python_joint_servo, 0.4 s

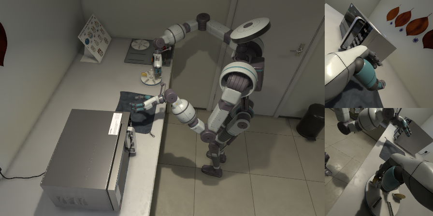R joints 106 34 -101 91 123 -57 -59, 667 -2 70, 0 0 -100, -23 97 0, 0, tips 21 47 152, 34 66 154, 9 67 154. L joints 22 12 16 131 -19 -69 101, 647 481 191, 97 0 -26, 0 -100 0, 56, tips 21 -20 153, 34 -96 154, 9 -96 154. Torso joints 539. Base. Camera 40 1543 1439, 24 -64 -73, -93 -37 2
right.servo_j([1.842, 0.598, -1.767, 1.587, 2.149, -0.993, -1.036])
right.gripper.move(0.000)
right.move_thumb(0.021, 0.047, 0.152)
right.move_index(0.034, 0.066, 0.154)
right.move_middle(0.009, 0.067, 0.154)
left.servo_j([0.376, 0.211, 0.284, 2.286, -0.325, -1.200, 1.771])
left.gripper.move(0.056)
left.move_thumb(0.021, -0.020, 0.153)
left.move_index(0.034, -0.096, 0.154)
left.move_middle(0.009, -0.096, 0.154)
torso.move(0.539)
base.move(0.000, 0.000, 0.000)

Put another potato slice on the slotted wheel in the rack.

right.servo_j([1.825, 0.597, -1.766, 1.584, 2.141, -0.990, -1.050])
right.move_thumb(0.022, 0.056, 0.149)
right.move_index(0.033, 0.061, 0.152)
right.move_middle(0.009, 0.062, 0.152)
left.move_thumb(0.022, -0.020, 0.153)
left.move_index(0.034, -0.097, 0.154)
